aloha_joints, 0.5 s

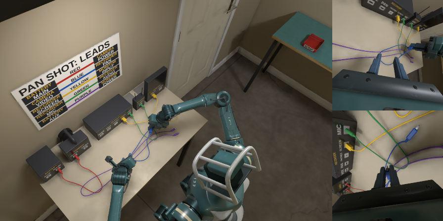R joints 120 30 -112 98 -73 59 110, 516 -60 85, 29 27 -92, -66 -63 -40, 12. L joints 103 70 -85 119 -76 56 41, 462 179 141, 44 -58 -68, -30 -81 50, 34. Torso joints 255. Base. Camera 89 465 1316, 30 -46 -83, -74 -67 10
[1.799, 1.221, -1.477, 2.079, -1.320, 0.982, 0.717, 0.31, 2.091, 0.524, -1.950, 1.702, -1.277, 1.036, 1.914, 0.11, 0.255, 0.000, 0.000, 0.000]

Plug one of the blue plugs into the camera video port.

[1.674, 1.049, -1.509, 2.050, -1.417, 0.705, 0.967, 0.31, 1.843, 0.481, -1.726, 1.614, -1.214, 0.781, 1.401, 0.00, 0.255, 0.000, 0.000, 0.000]
